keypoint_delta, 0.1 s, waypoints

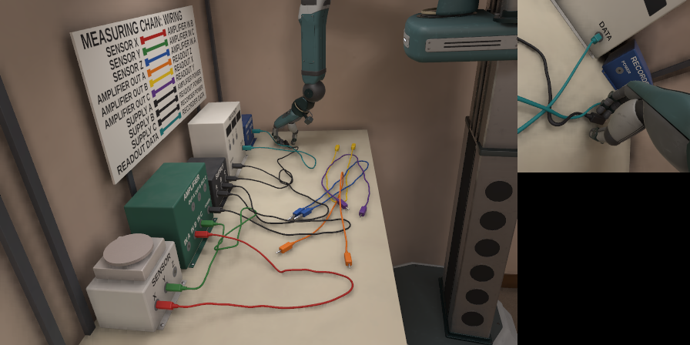R 56 549 1367, 7 96 26, -96 0 29, 28, tips 15 25 125, 24 68 125, 6 68 126. Base. Camera 567, -4 44 90, 100 9 0

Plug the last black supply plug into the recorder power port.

R499502501498499499507500497t500500500i500500500m500500499 B500500500
